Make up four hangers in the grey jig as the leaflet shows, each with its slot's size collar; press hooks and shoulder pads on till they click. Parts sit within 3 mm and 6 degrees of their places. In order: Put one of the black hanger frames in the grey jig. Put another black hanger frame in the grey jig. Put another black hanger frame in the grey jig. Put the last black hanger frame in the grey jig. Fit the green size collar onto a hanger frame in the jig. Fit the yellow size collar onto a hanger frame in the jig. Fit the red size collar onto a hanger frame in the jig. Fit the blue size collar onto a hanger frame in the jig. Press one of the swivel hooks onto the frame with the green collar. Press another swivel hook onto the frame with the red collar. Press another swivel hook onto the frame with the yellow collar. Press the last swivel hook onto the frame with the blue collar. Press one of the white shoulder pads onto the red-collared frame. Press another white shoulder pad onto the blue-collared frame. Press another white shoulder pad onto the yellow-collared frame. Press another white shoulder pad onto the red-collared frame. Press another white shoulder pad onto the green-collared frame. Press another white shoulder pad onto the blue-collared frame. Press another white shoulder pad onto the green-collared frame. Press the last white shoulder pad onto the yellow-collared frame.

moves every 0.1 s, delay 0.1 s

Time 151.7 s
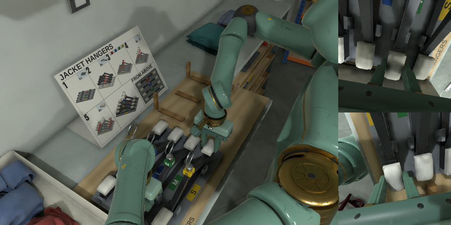C544 R530684398499600501416499554033e558603460 L477686348500600499584500446033e485616277

hold
hold
L501500500
hold
L501499500
L501499500
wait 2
R500500500 L501500500
R500501499
R500505499 L501504501
R501508500501500500500 L501507500
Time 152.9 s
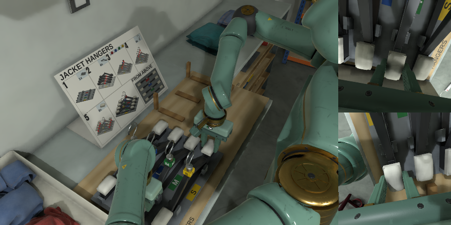C544 R530684398499600501416499554033e558603460 L478686348500600499584500446033e485616277

R501509501 L501508500
R501508500500500500500 L500508500500500501500
R500508500 L500509500
R500508500 L500508499
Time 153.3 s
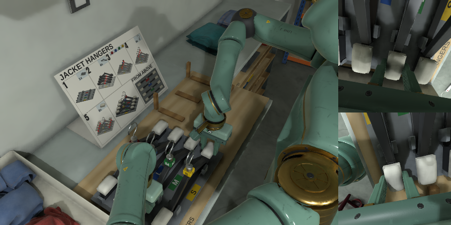C544 R530688398499600502416499554033e557606459 L478689348500600499584500446033e485617278

L501508499
hold
hold
R500500500 L500500500
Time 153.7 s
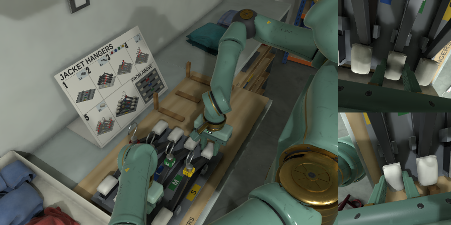C544 R530688398499600502416498554033e557606459 L478690348499600500584501446033e485618278

R499493499 L500493500
R499491499 L500492501
hold
hold
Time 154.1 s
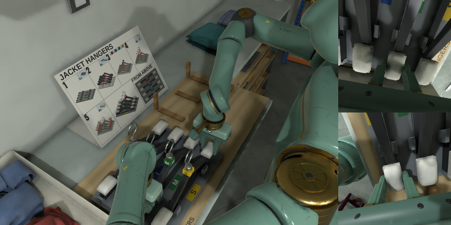C544 R530687398500600502415499553033e557605459 L478688348500600499584500446033e485617278

L500499500
hold
hold
hold
R500504500 L501502500
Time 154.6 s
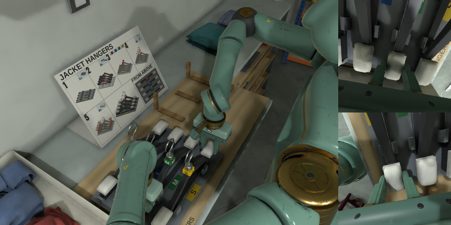C544 R530686398500600502416499554033e557604459 L478688348499600499584500446033e485617278

R500507499 L501505500
R500505499 L501505500
R500501499500500500515 L500501500500500500515
R500500499500500500500
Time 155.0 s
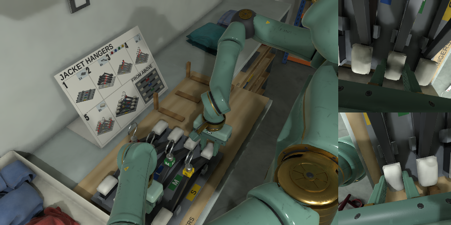C544 R530688398499600502416499554033e557606459 L478689348499600499584500446033e485618278

hold
hold
R501498500 L501498499
R501492500 L501491499
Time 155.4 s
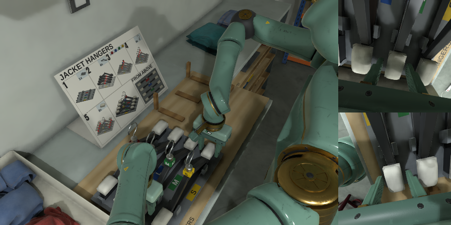C544 R530688398499600502416499554048e557606459 L478689348499600499584500446048e485618278

R500484502 L501481500500500500540
R497471507497500502500 L501465500500500500540
R494460512494500504540 L501449500500500500540
R490452518491500506540 L501441500500500499530
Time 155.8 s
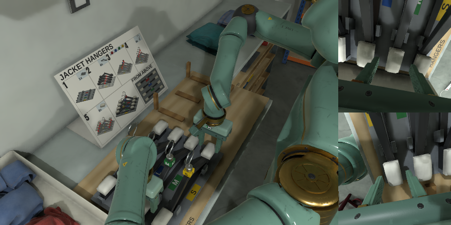C544 R529681399498600500416499554048e559601461 L478681348499600499584500446080e485614277

R487449523489500507540 L501440500
R486448526488500507522 L500449500
R487451527487500508500 L500461501
R488457525488500508500 L500474500
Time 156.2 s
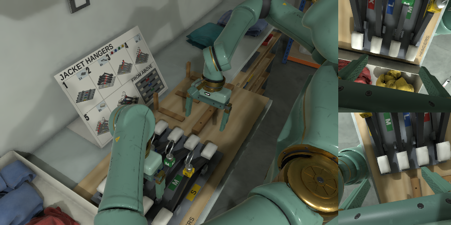C544 R524660408488598485416499554110e573594474 L478657348500600500584500446110e486605276

R490465523490501506500 L500484500
R491476520491501505500 L500492500
R493486516493500504500
R496497510496500503500
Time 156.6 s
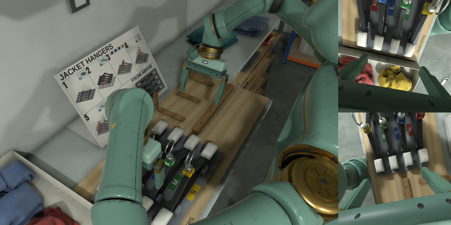C544 R520644418479593470416499555110e586595482 L478649348500600499584500446110e486601277

R499504504498500502500 L500500499
R500504501
hold
hold
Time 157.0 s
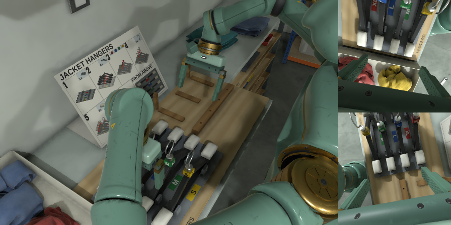C544 R519644421476591466416499555110e589598484 L478649348500600499584499446110e486601277

hold
hold
hold
hold
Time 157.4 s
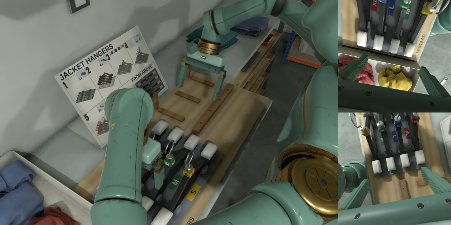C544 R519644421476591466416499555110e589598484 L478649348500600499584499446110e486601277

hold
hold
hold
hold
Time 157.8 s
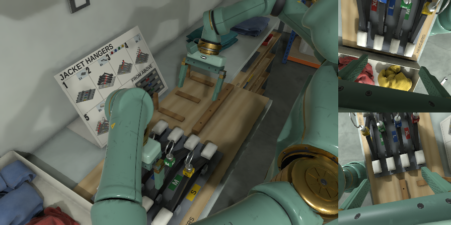C544 R519644421476591466416499555110e589598484 L478649348500600499584499446110e486601277

done
